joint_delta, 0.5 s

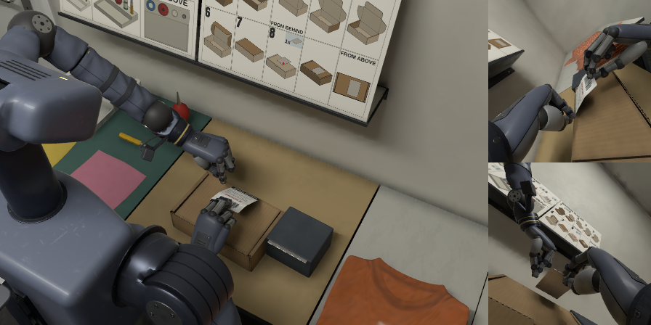R joints -11 25 -55 114 72 60 -75, 400 -68 141, 94 3 -33, 33 1 94, 0, tips 16 43 124, 24 55 124, 6 55 123, -11 43 56, -22 42 51. L joints 100 24 -139 98 54 16 33, 485 -10 116, 5 -34 -94, -16 93 -34, 0, tips 7 -45 123, 18 -47 124, 6 -43 74, -10 -41 66, -21 -39 59. Torso joints 748. Base. Camera -189 -482 1135, 56 34 -76, 50 -87 -2

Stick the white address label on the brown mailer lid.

R499500492475479516525500t500505498i499497499m500498499r500500500l501500501 L491489515495508486496500t507503502i499497501m500500499r500500500l500500500 B500500500
